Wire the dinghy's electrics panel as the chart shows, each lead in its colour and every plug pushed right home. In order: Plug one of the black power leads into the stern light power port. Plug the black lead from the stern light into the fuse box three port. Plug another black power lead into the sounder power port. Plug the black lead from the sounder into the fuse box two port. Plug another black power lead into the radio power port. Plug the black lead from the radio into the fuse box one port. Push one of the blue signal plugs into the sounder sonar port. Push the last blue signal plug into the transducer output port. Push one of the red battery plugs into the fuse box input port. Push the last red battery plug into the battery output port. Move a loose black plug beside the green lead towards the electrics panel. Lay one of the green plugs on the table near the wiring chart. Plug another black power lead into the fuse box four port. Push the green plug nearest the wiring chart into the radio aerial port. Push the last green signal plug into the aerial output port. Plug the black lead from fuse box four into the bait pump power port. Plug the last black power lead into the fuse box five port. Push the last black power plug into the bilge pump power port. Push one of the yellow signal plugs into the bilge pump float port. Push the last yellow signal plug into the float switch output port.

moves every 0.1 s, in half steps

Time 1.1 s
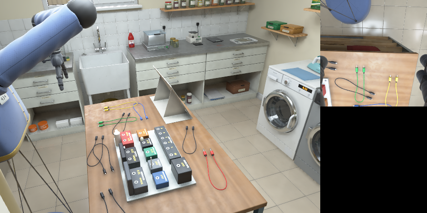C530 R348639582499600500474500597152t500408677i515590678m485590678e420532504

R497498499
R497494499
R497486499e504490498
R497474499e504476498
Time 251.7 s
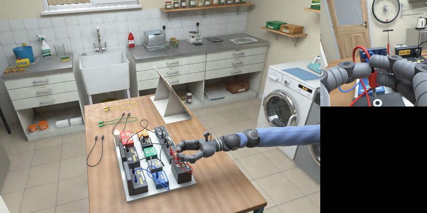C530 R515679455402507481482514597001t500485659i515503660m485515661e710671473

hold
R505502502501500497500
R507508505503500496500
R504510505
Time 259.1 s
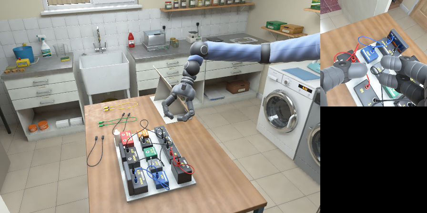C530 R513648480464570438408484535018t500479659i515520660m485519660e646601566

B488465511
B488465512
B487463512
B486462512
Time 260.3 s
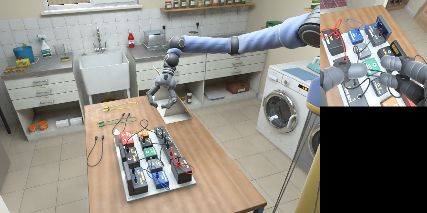C530 R494648509472570435404484523018t500479659i515520660m485519660e617601610

B485457514
B485458514
B485458514
B486459514
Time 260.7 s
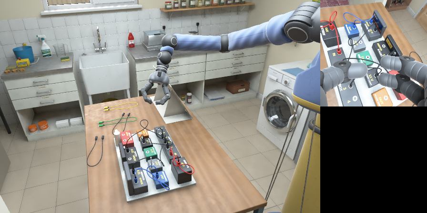C530 R487648519475570433403484519018t500479659i515520660m485519660e605601626

B486459513
B485459513
B486460513
B486461513
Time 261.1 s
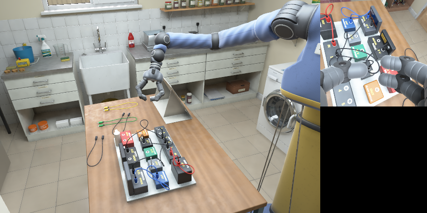C530 R480648529478570432403484515018t500479659i515520660m485519660e593601640

B486462512
B487462512
B488464512
B488466512
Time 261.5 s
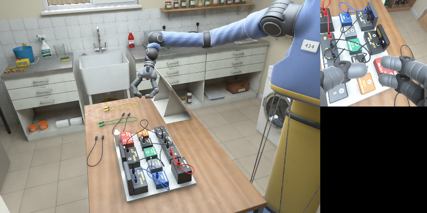C530 R472648537480570432402484512018t500479659i515520660m485519660e582601652

B488467511
B489468510
B489470510
B490471510
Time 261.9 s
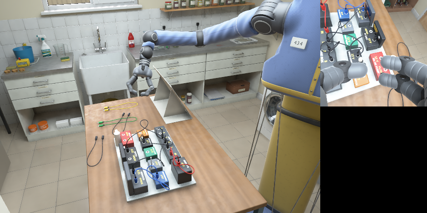C530 R466648544482570431402484508018t500479659i515520660m485519660e571601663

B491474509
B491476508
B491477507
B492479507
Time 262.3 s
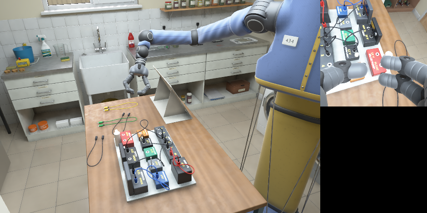C530 R461648549484570431402484506018t500479659i515520660m485519660e563601671

B493481506
B494483505
B495485505
B496487505
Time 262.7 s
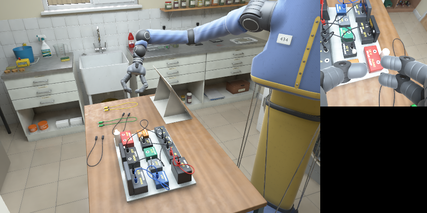C530 R458648552485570430401484504018t500479659i515520660m485519660e557601676

B496490504
B497492502
B498494502
B499496501
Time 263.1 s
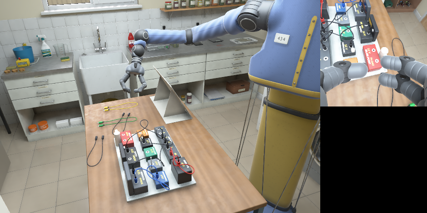C530 R456648554486570430401484503018t500479659i515520660m485519660e554601679

hold
hold
hold
R498506519504502498500t500497500i500503500m500504500
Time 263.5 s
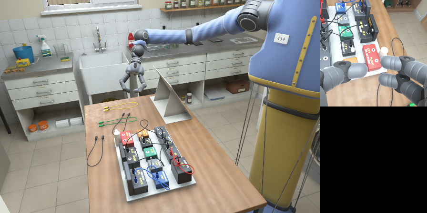C530 R456648554486571431401484504018t500479659i515520660m485519660e554601679

R489524541507506496500t500496500i500504500
R480544559513506494500m500504500
R477558571519506493500
R473564578528504493500e472452502
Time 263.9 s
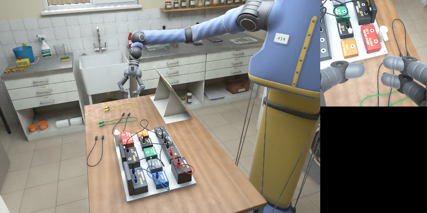C530 R451660569487578439401488506025t500475659i515523660m485523660e554599680

R473568582534500492500e454434496
R472568583539496492500e437420486
R473570582542494490500
R474566579541496489500
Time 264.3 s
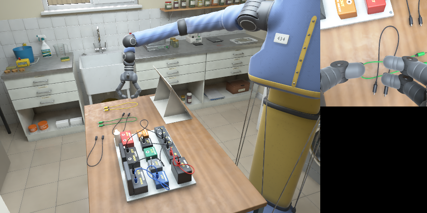C530 R445676587495593463400495501026t500475659i515523660m485523660e542583678

R473564582539496490500
R473560582528502493500
R475556577516510497500e464460477
R483542562506512499500e483478488
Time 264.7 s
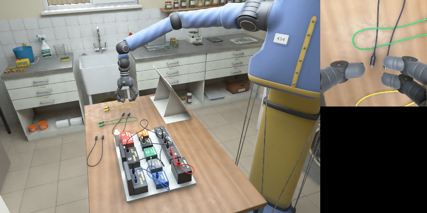C530 R438691605500598479400501504026t500475659i515523660m485523660e531571672

R489526541501512502500
R496512520
hold
hold
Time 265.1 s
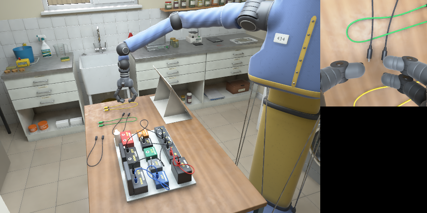C530 R437694609499598478400500508026t500475659i515523660m485523660e531571672

hold
hold
hold
R505496502
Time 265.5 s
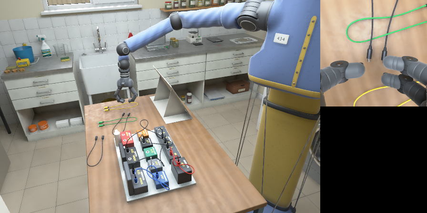C530 R437694609498598479400500508026t500475659i515523660m485523660e531572672

hold
hold
hold
R509518487508504498500
R511540477517506498500
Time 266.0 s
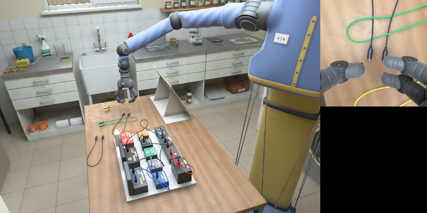C530 R438696608499598481400501509026t500475659i515523660m485523660e529570670

R509538478517506498500
R509532482513506500500e422400422
R511530486512504501500
R514530487511504499500e427426405
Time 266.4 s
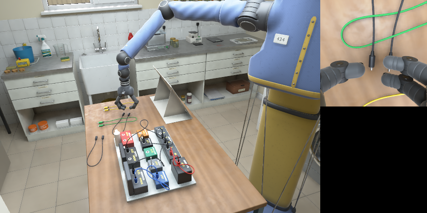C530 R439705604499600493401500513026t500475659i515523660m485523660e513549655

R513532485509504500500e431444400
R512534488509504500500e441468407
R508528494e461492434
R505520497
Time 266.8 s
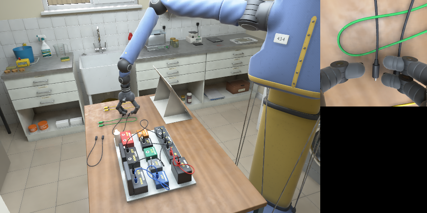C530 R440713601500600500401500516026t500475659i515523660m485523660e501541637

R507514501
R512510501
R517506498
R521504497
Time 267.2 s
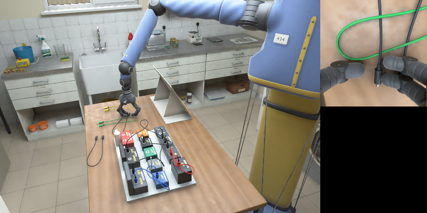C530 R442717601500600499401500516026t500475659i515523660m485523660e501542637

R521506497
R518508500
R513506503
hold
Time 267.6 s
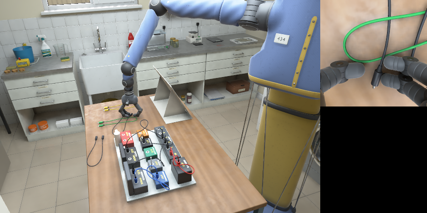C530 R444718600499600499401499516026t500475659i515524660m485523659e501543638

hold
R506502504501500497500t500503500
Rt500507500i500496501m500496501
Ri500500501
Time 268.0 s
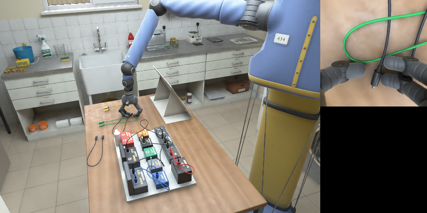C530 R444718600499600500401499516023t500478659i515524659m485522660e501543637

R506502504i500501501m500496501
Rt500503500m500495500
Rm500495500
Rt500502500m500495500
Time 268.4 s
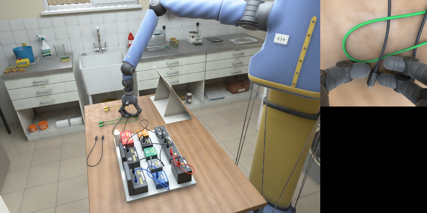C530 R444718600499600499401499516015t500483659i515524659m485516660e501543637

Rt500503500m500495500
Rt500503500m500495500
Rt500499499m500499499
Rt500504497i500496500m500495497
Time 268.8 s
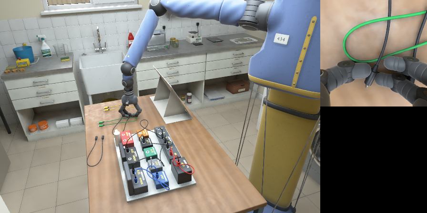C530 R444718600499600499401500516012t500484659i515524659m485513661e501543637

Rt500509494i500492498m500491495
Rt500513493i500489497m500488494
Rm500489494
Ri500493498m500488494
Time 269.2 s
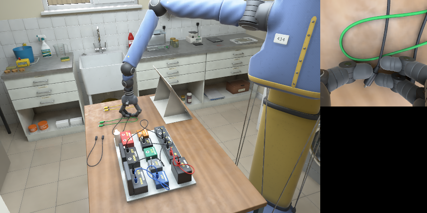C530 R444718600500600499401500516005t500487657i515518657m485512660e501543637

Rt500511493
Ri500495498m500487494
hold
hold
hold
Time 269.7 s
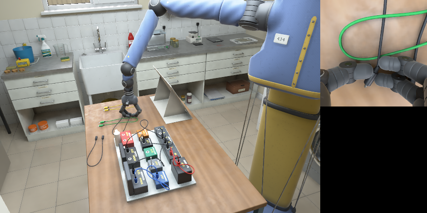C530 R445718600500600500401500516004t500488657i515517657m485512660e501543637

R504486503498500501500
R503474501496500502500
R502472490495500503500
R497478475495500503500
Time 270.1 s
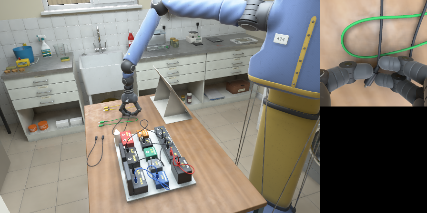C530 R444715599498600496401499516004t500488657i515517657m485512660e504543642

R494486465496500502500
R489492454496500502500
R489496450495500503500
R489498454495500503500
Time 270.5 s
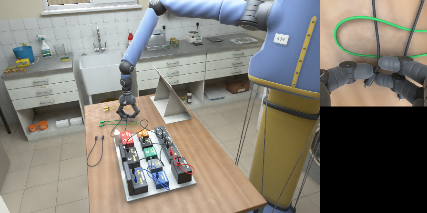C530 R441714589497600494401498516004t500488657i515517657m485512660e501542637

R495506471e479500461
R500510487496500502500e479500461
R502506495
hold
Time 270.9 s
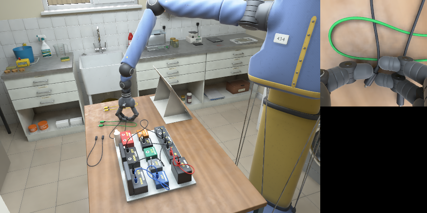C530 R440716585496600492401498516004t500488657i515517657m485512660e498541631

hold
hold
hold
R503496501
R501496502501500502500
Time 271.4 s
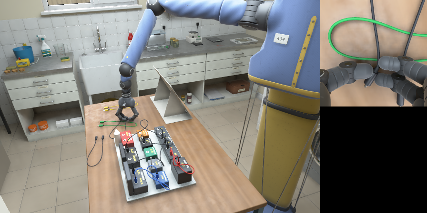C530 R440716585496600492401497516004t500488657i515517657m485512660e498541631

hold
hold
hold
R506492499500490500500
R509490496501478502500
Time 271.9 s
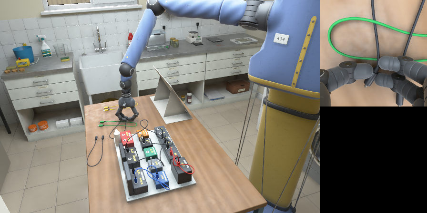C530 R440716585496600492401497513004t500488657i515516657m485512660e498541631

R511490495502470504500
R511488495502466504500
R511490495502464504500
R512492492502460504500e488486470
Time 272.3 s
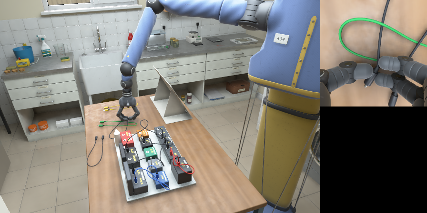C530 R442715584495600492401494487004t500488657i515517657m485512660e497538630

R511494490503454505500e485486465
R509496487502452508500e486488467
R510498488503452510500
R510496488504450509500
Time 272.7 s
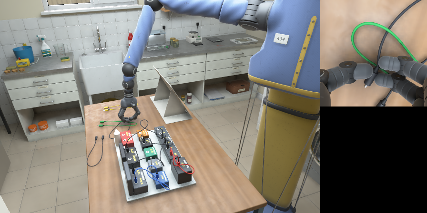C530 R443715581493599492412490453004t500488657i515517657m485512660e495533624

R509496491504450509500
R508496489504450507500
R509496491505450506500e484490454
R506496490506450508500e483490451
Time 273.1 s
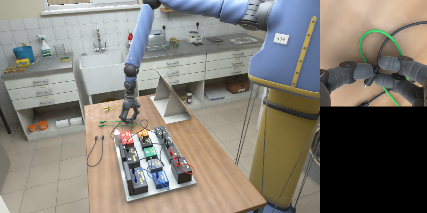C530 R445715579490599492438488422004t500488657i515517657m485512660e492529616

R503498492506450508500e485496456
R500498496505450506500
R496498497504450505500
R496498500506450504500e486502453
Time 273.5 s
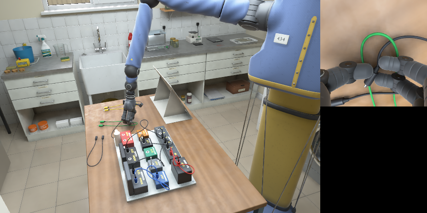C530 R444715578489599492473490404004t500488657i515517657m485512660e490527608

R493496499506450504500
R493496499506450504500e487504451
R493498499504450505500
R493498499504452505500e488508452
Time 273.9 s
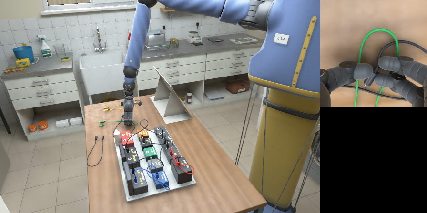C530 R442716578489599493512494401004t500488657i515517657m485512660e488525597

R493498499504454505500e490512461
R495498498504458505500e495516489
R496502500504470503500e502522526
R496502500503482501500e503528543
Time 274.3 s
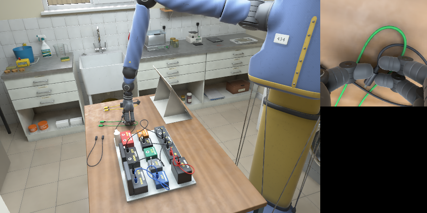C530 R440716578489599492542498409004t500488657i515517657m485512660e487526595

R499500503501492502500
hold
hold
hold
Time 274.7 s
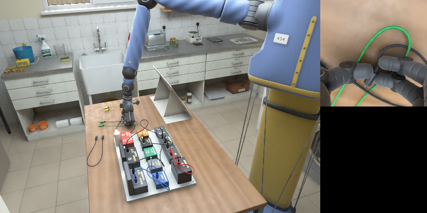C530 R440717578488599492545498411004t500488657i515517657m485512660e488527598

hold
hold
R505502497e506532548
R506504495e515546586
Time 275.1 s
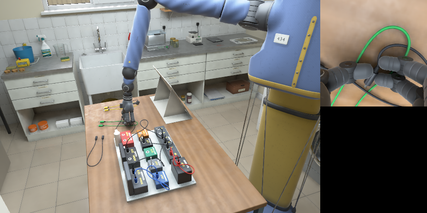C530 R440718577488599493545499411004t500488657i515517657m485512660e488529603

R504500500500500500500e511536559
R502494499e503516514
Re496512497
hold
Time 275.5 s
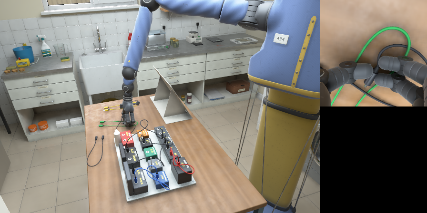C530 R440718577489599492545498411004t500488657i515516657m485512660e490532611

hold
hold
Rt500511493i500495498
Rt500506495i500497499m500492496
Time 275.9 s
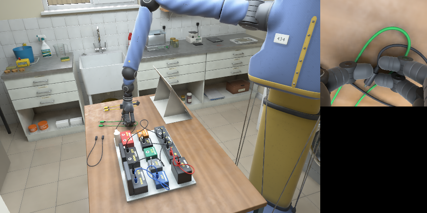C530 R440718577489599493545498411004t500488657i515516657m485512660e490532611

Rt500496500i500503501m500503499
Rt500488502i500506502m500510500
Rt500487503i500507502m500512500
Rt500490501
